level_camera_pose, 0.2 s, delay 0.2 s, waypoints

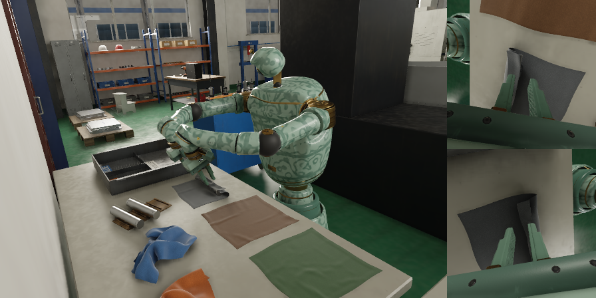R -176 483 1199, 32 93 20, 79 -38 48, 22. L -88 482 1054, 32 93 20, -79 38 -48, 22. Base. Camera 570, -2 32 95, 100 7 0
R456621550532593520579462548022 L478621514532593520421538452022 B500500500

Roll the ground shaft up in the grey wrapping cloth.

R455620550532593520579462548060 L478620514530594518419535453062
